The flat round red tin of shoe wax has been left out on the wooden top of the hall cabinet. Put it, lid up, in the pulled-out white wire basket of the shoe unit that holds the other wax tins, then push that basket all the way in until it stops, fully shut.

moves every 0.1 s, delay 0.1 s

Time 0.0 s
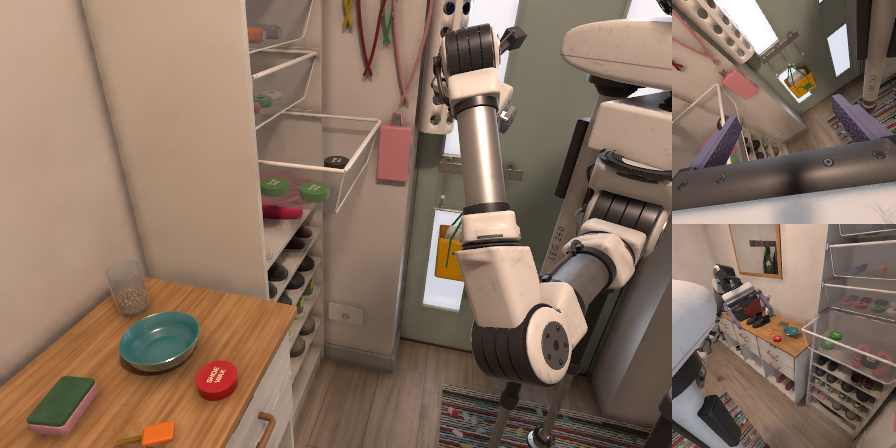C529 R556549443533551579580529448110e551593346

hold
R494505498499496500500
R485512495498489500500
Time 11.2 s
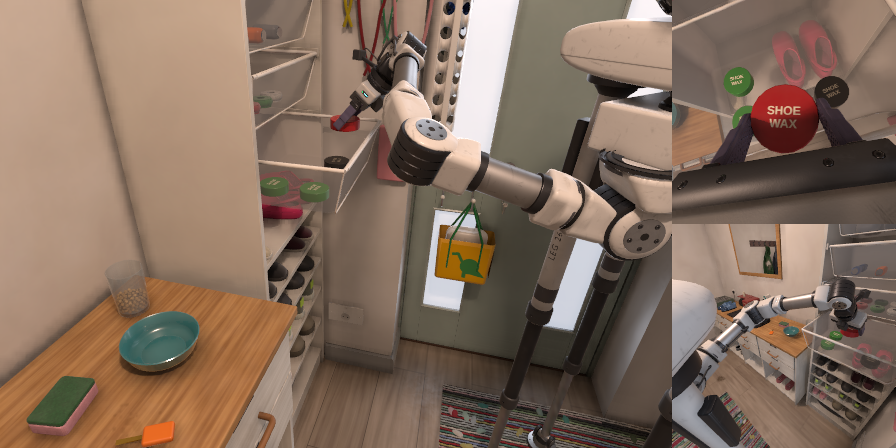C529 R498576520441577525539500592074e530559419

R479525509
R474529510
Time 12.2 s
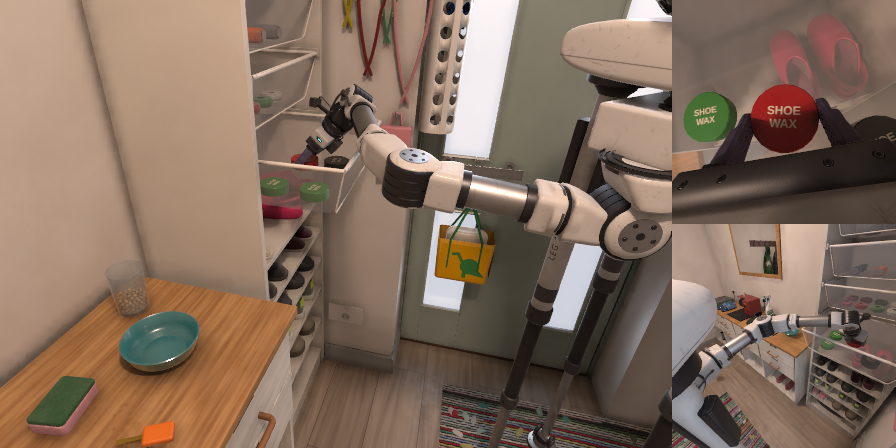C529 R470609531441577524539500592074e529576430

R491517504
R495511502
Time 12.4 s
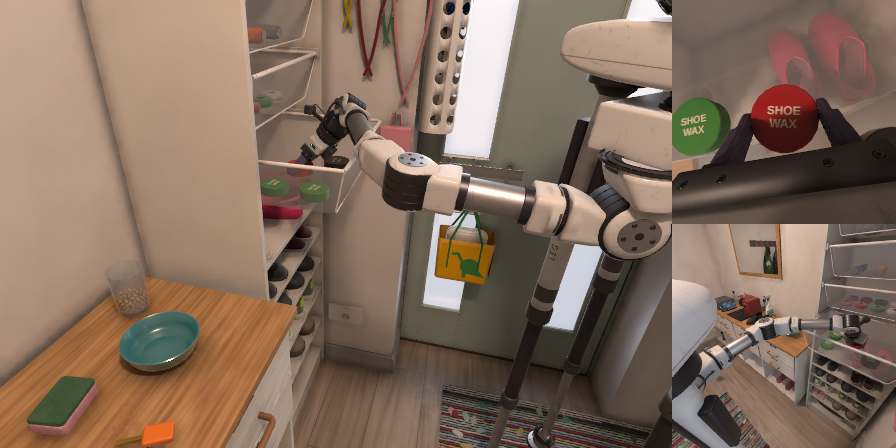C529 R467613532441577525539500592074e529578431

R498506501
R500502500500499500500
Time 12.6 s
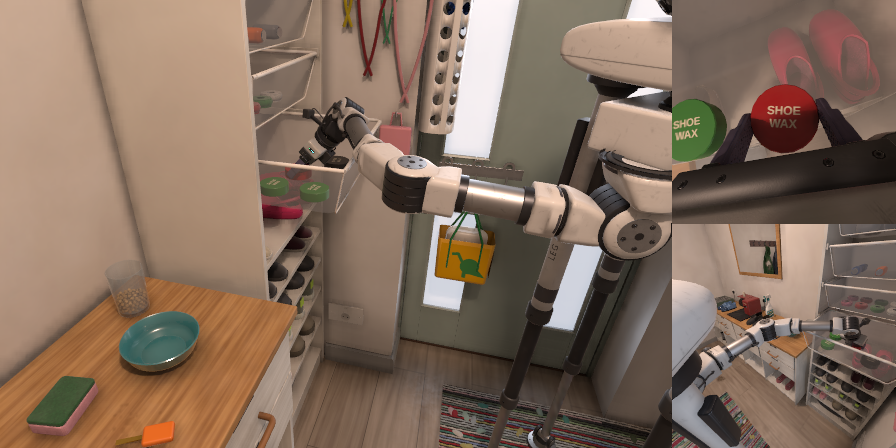C529 R467615532441577525539500592074e529579432

hold
hold
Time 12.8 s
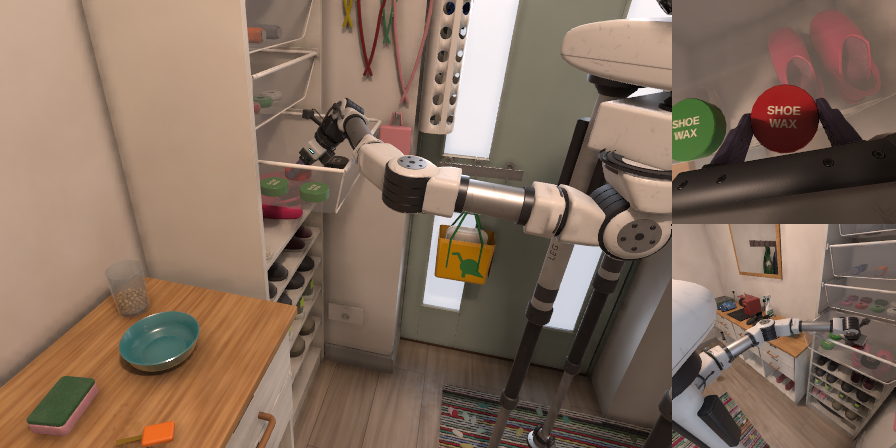C529 R467615532440577524538500593074e529579432

R500501500
R500502500500500500520
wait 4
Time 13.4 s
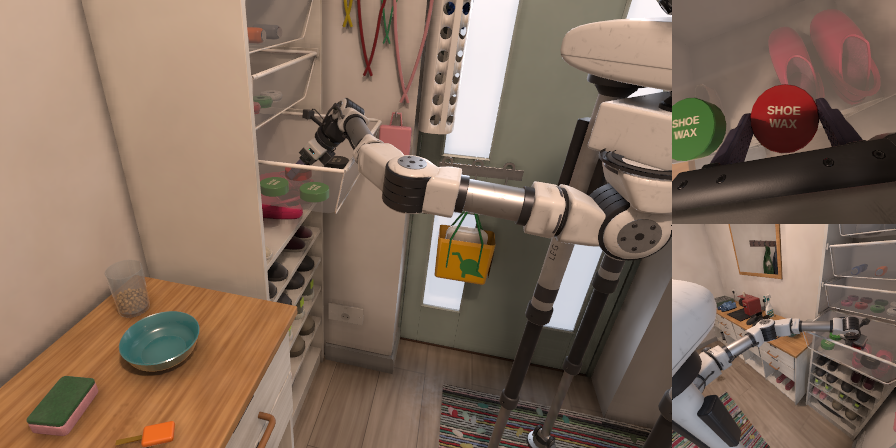C529 R467615532440577524538500593077e529579432

hold
R501498500
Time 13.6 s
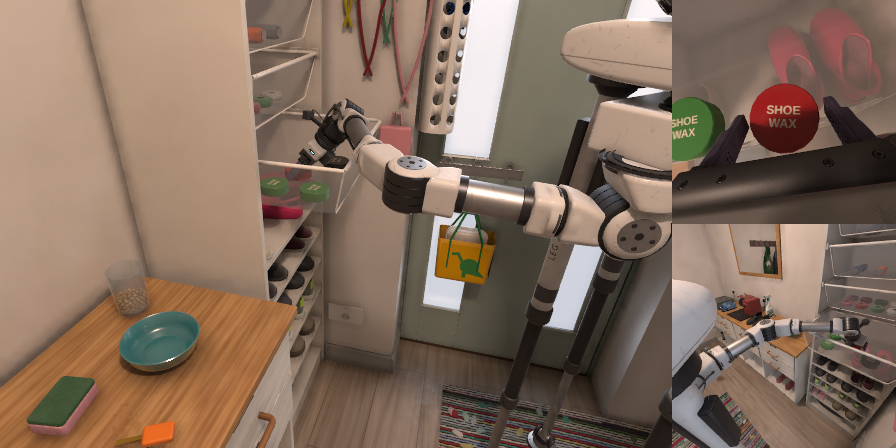C529 R467615532440577524538500593094e529579432

R505492499
R510483497
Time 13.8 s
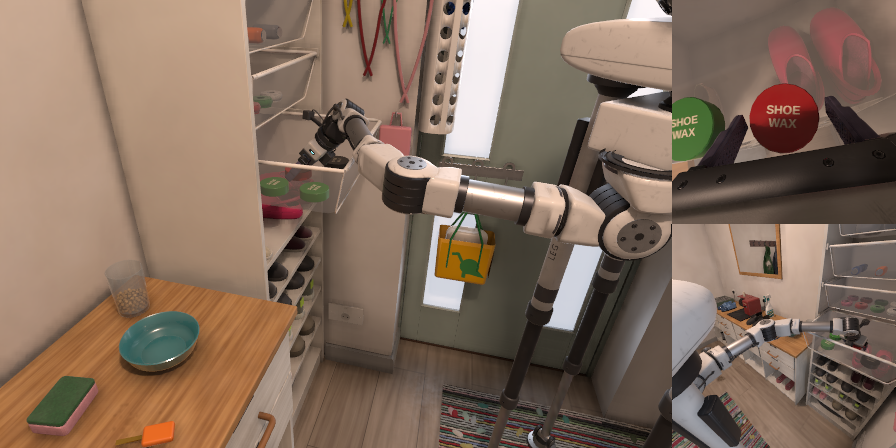C529 R467615532440577524538500593094e529578432

R518473495
R526466493
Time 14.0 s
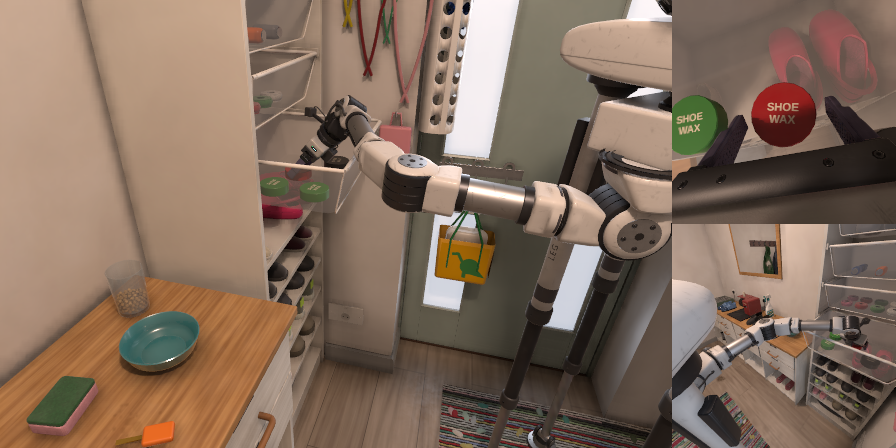C529 R470610531440576524538500593094e528575430

R530462492
R533460491
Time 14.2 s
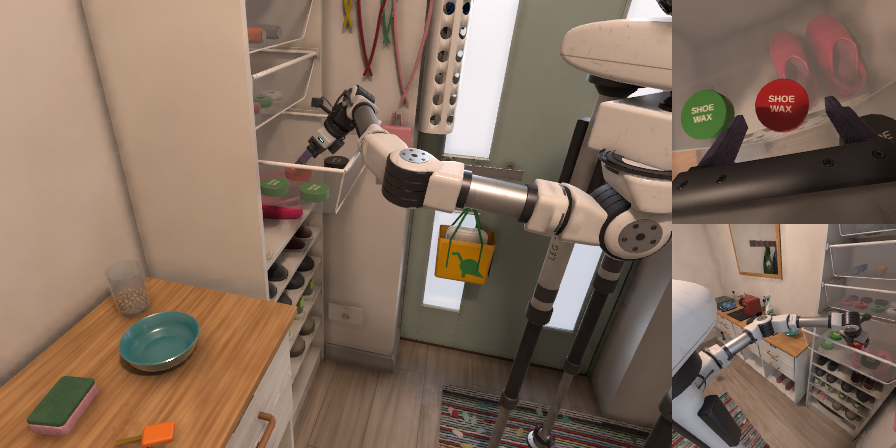C529 R476602530440576524538500593094e528571427

R534459490
R536459490500499500500
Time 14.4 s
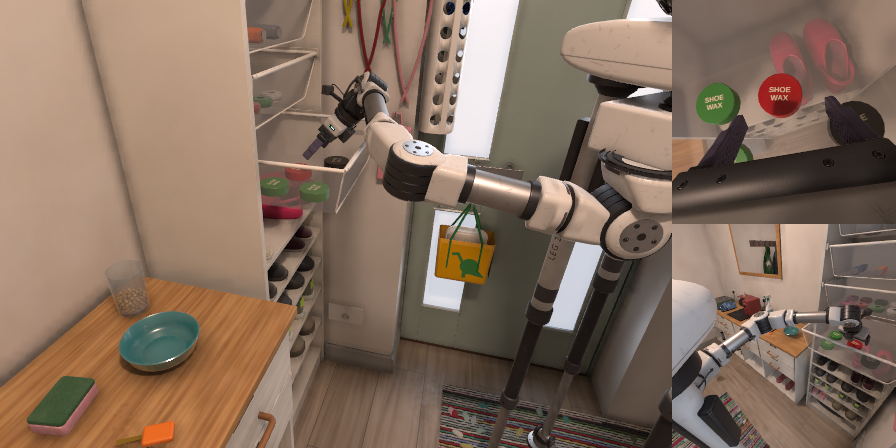C529 R481596528440576525538500593094e529569426

R539464489501498502500e503482493
R542470488501497504500
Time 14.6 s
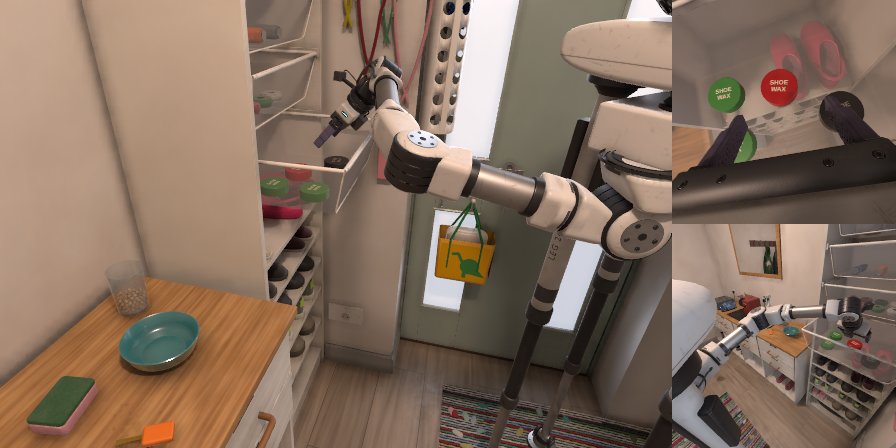C529 R491585525439576524537500593094e529562423

R546480487501496505500
R549490487502496505500
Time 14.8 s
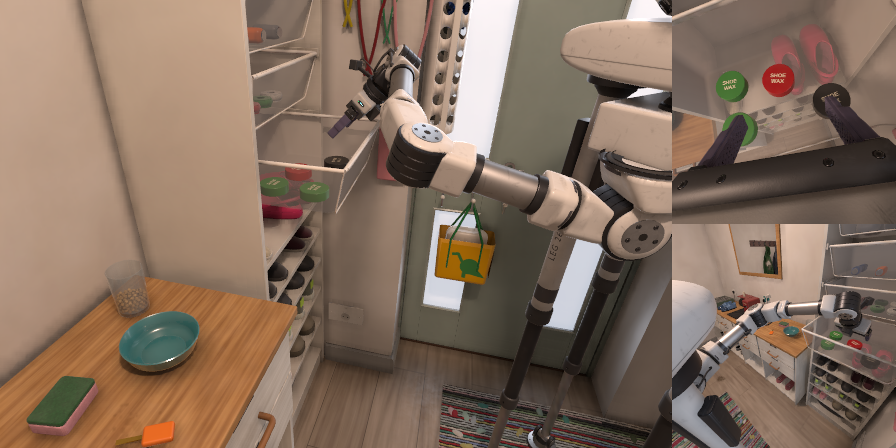C529 R500579523436573524535500594094e530558422

R548505487502496504500
R543517487501496504500
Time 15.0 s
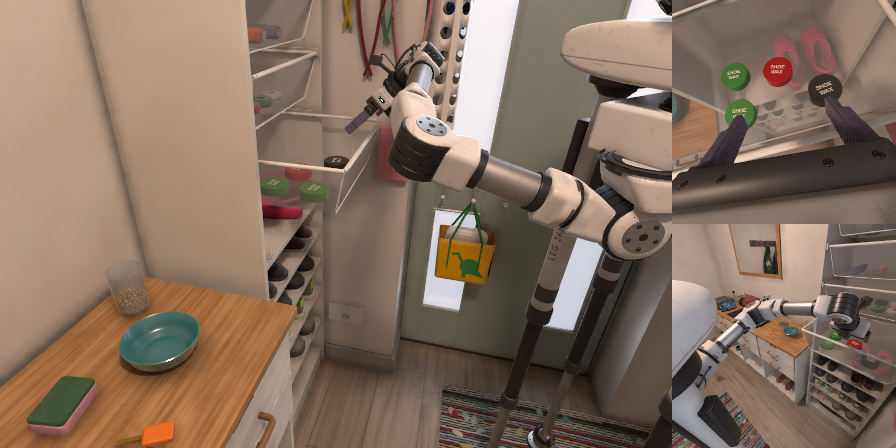C529 R511577520433570523533500595094e530557421

R527528492501496504500
R511535497501497504500
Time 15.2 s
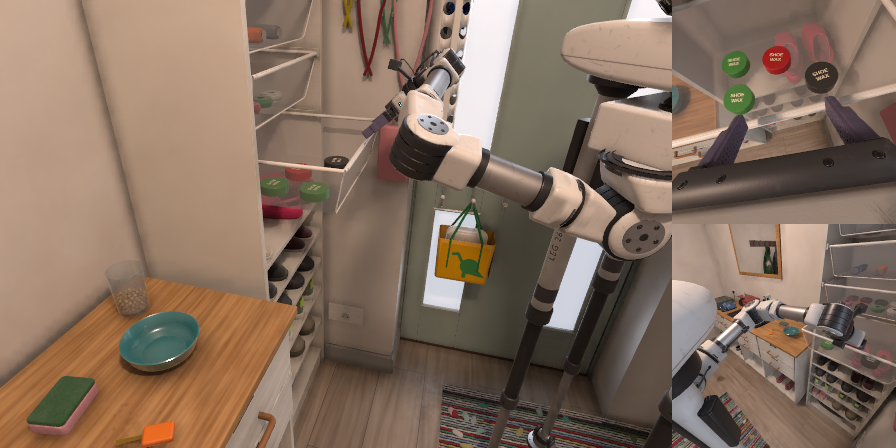C529 R520582517430567522530500595094e530558421

R501532500501497502500
R498524500500498501500
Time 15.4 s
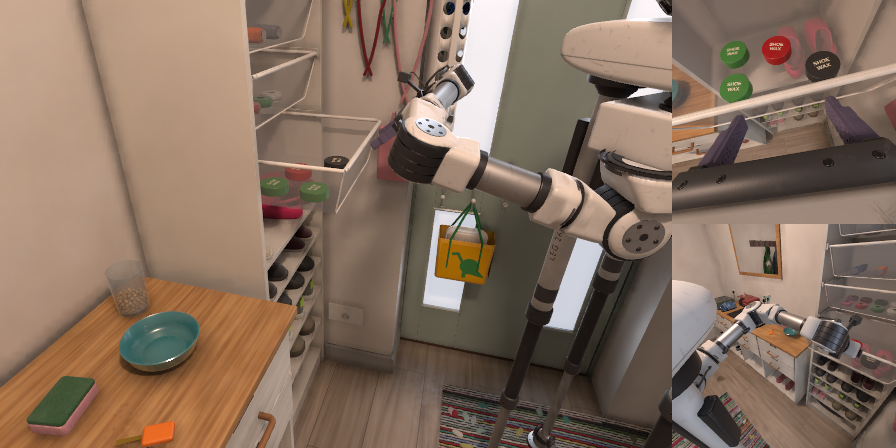C529 R521589517427565521528500596094e530561422

R498513500500499501500
hold
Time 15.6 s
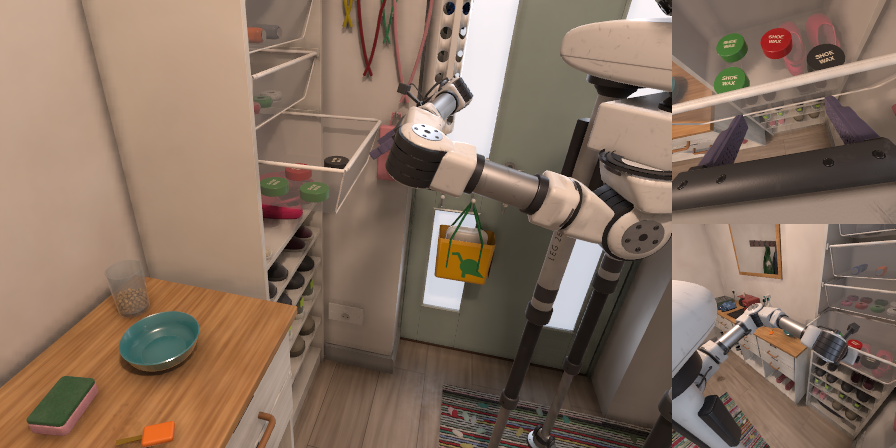C529 R520594517426565520526500597094e529562422

R500500500
hold
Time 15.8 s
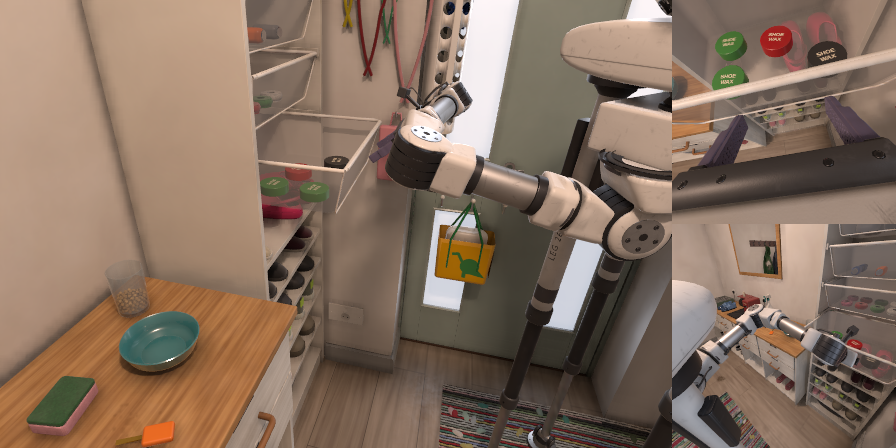C529 R520594517426564520526500597094e529562422

R499500500
R494500502
R488500503
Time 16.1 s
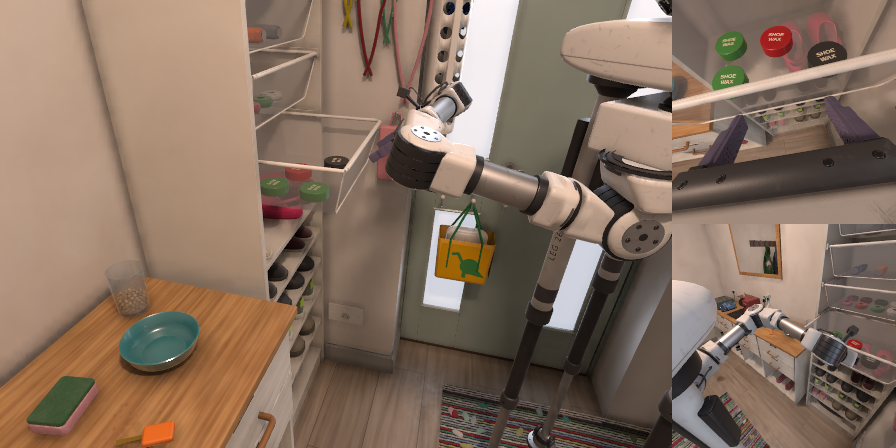C529 R519594517426564520526500597094e529562422

R485500504
R483500504
